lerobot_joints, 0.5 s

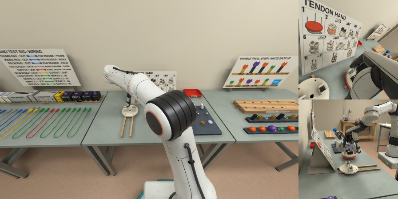R joints -37 24 78 -70 102 69, 620 250 133, 0 -3 -100, 53 -85 3, 96, tips 21 -13 176, 21 146 177, 9 62 106, -14 57 94, -31 56 84. Torso joints 358. Base. Camera 28 159 620, 78 1 -62, 1 -100 0
{"j1.pos": -37.4, "j2.pos": 24.3, "j3.pos": 77.6, "j4.pos": -70.2, "j5.pos": 102.2, "j6.pos": 69.5, "grip.pos": 70, "thumb_x.pos": 20.8, "thumb_y.pos": -13.3, "thumb_z.pos": 175.9, "index_x.pos": 21.0, "index_y.pos": 145.8, "index_z.pos": 177.0, "middle_x.pos": 8.7, "middle_y.pos": 62.3, "middle_z.pos": 105.7, "ring_x.pos": -13.9, "ring_y.pos": 57.3, "ring_z.pos": 93.9, "little_x.pos": -30.6, "little_y.pos": 55.6, "little_z.pos": 84.3, "t1.pos": 357.7, "forward.pos": 0.0, "left.pos": 0.0, "turn_left.pos": 0.0}

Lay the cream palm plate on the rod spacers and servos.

{"j1.pos": -40.7, "j2.pos": 38.0, "j3.pos": 63.1, "j4.pos": -69.5, "j5.pos": 104.3, "j6.pos": 70.7, "grip.pos": 73, "thumb_x.pos": 21.0, "thumb_y.pos": -16.0, "thumb_z.pos": 175.5, "index_x.pos": 21.0, "index_y.pos": 148.1, "index_z.pos": 176.3, "middle_x.pos": 9.1, "middle_y.pos": 62.4, "middle_z.pos": 104.9, "ring_x.pos": -14.0, "ring_y.pos": 57.4, "ring_z.pos": 94.1, "little_x.pos": -30.3, "little_y.pos": 55.6, "little_z.pos": 84.3, "t1.pos": 357.7, "forward.pos": 0.1, "left.pos": 0.0, "turn_left.pos": 0.0}
